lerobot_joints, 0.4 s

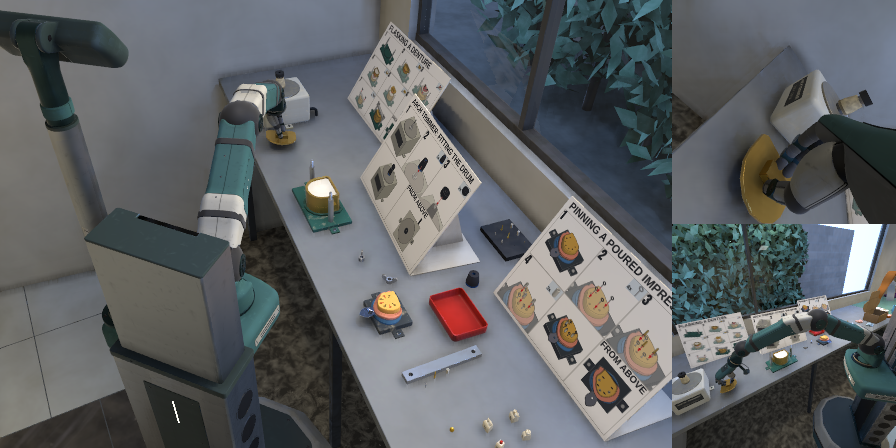R joints -17 57 58 26 -22, 785 228 845, 13 -19 -97, 82 57 0, 16, tips 18 33 123, 18 65 126, 4 63 123. Torso joints 527. Base. Camera -711 -591 1940, 70 29 -66, 39 -92 0
{"j1.pos": -17.4, "j2.pos": 56.6, "j3.pos": 58.1, "j4.pos": 26.3, "j5.pos": -21.6, "grip.pos": 17, "thumb_x.pos": 18.0, "thumb_y.pos": 32.5, "thumb_z.pos": 123.5, "index_x.pos": 18.3, "index_y.pos": 64.8, "index_z.pos": 125.9, "middle_x.pos": 4.1, "middle_y.pos": 63.1, "middle_z.pos": 123.5, "t1.pos": 527.4, "forward.pos": 0.0, "left.pos": 0.0, "turn_left.pos": 0.0}

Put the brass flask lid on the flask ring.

{"j1.pos": -17.4, "j2.pos": 57.0, "j3.pos": 58.5, "j4.pos": 25.4, "j5.pos": -21.6, "grip.pos": 2, "thumb_x.pos": 19.0, "thumb_y.pos": 63.5, "thumb_z.pos": 109.5, "index_x.pos": 19.9, "index_y.pos": 36.9, "index_z.pos": 114.1, "middle_x.pos": 4.3, "middle_y.pos": 61.0, "middle_z.pos": 122.9, "t1.pos": 527.6, "forward.pos": 0.0, "left.pos": 0.0, "turn_left.pos": 0.0}
